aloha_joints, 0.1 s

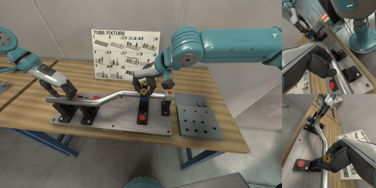R joints 109 44 -94 124 76 -59 39, 442 -76 1027, 1 -2 -100, 68 74 -1, 26, tips 16 27 124, 22 68 125, 4 67 124. L joints 103 53 -91 90 117 -81 -65, 487 250 1009, 4 17 -99, 19 97 17, 30, tips 15 -24 125, 24 -69 125, 7 -69 125. Torso joints 284. Base. Camera 154 -14 1338, 66 -11 -74, -17 -99 0
[1.806, 0.917, -1.586, 1.571, 2.051, -1.416, -1.129, 0.31, 0.015, -0.024, 0.125, 0.024, -0.069, 0.125, 0.007, -0.069, 0.125, 1.903, 0.762, -1.638, 2.167, 1.322, -1.035, 0.677, 0.27, 0.016, 0.027, 0.124, 0.022, 0.068, 0.125, 0.004, 0.067, 0.124, 0.284, 0.000, 0.000, 0.000]

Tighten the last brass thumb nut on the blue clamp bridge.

[1.802, 0.914, -1.590, 1.568, 2.042, -1.411, -1.129, 0.33, 0.015, -0.024, 0.125, 0.024, -0.072, 0.126, 0.007, -0.071, 0.125, 1.859, 0.769, -1.602, 2.012, 1.681, -0.958, 0.004, 0.33, 0.015, 0.024, 0.124, 0.022, 0.071, 0.125, 0.004, 0.070, 0.124, 0.284, 0.000, 0.000, 0.000]
